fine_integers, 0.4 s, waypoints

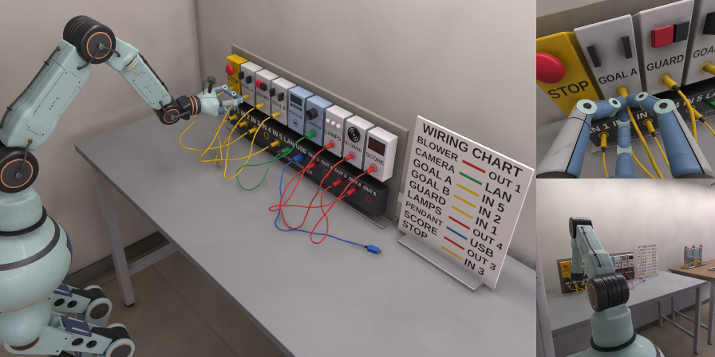R 689 68 185, 99 -5 -14, -13 -73 -67, 0, tips 0 -6 143, 8 4 144, -8 2 144. Base. Camera -138 -1333 1044, 45 67 -59, 83 -56 -1
68929,6799,18488,-19274,8040,-17032,0,0,-560,14255,849,363,14403,-838,155,14423,0,0,0

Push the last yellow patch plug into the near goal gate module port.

68594,6535,18373,-19261,8066,-17047,1905,0,1103,13154,-1744,-957,12347,1856,-1113,12276,64,6,0
